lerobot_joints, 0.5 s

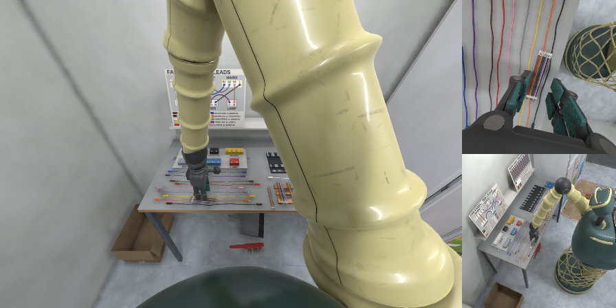R joints 149 -13 16 125 7 -21 128, 560 -36 72, 0 0 -100, -92 39 0, 40. Torso joints 580. Base. Head -18 40. Camera 131 -26 638, 73 -24 -64, -31 -95 0
{"j1.pos": 148.6, "j2.pos": -13.4, "j3.pos": 16.4, "j4.pos": 125.5, "j5.pos": 6.8, "j6.pos": -20.7, "j7.pos": 127.7, "grip.pos": 35, "t1.pos": 579.5, "forward.pos": 0.0, "left.pos": 0.0, "turn_left.pos": 0.0, "pan.pos": -18.1, "tilt.pos": 40.0}

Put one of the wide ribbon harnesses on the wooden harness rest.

{"j1.pos": 146.8, "j2.pos": -13.8, "j3.pos": 16.0, "j4.pos": 125.1, "j5.pos": 6.8, "j6.pos": -19.3, "j7.pos": 127.2, "grip.pos": 35, "t1.pos": 579.4, "forward.pos": 0.0, "left.pos": 0.0, "turn_left.pos": 0.0, "pan.pos": -18.1, "tilt.pos": 40.0}
